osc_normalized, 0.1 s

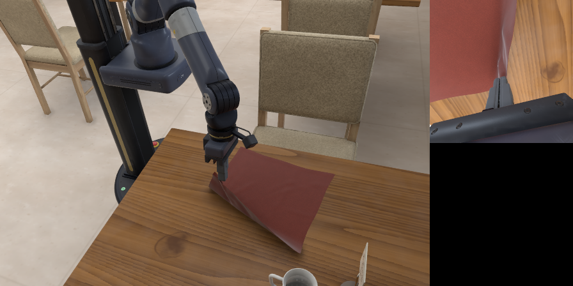R 472 -431 842, 0 -18 -98, -3 -98 18, 0. Camera 730 -999 1528, -32 67 -67, 93 35 -9

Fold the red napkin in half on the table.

[0.004, 0.140, 0.004, -0.057, 0.000, 0.000, 1.00]
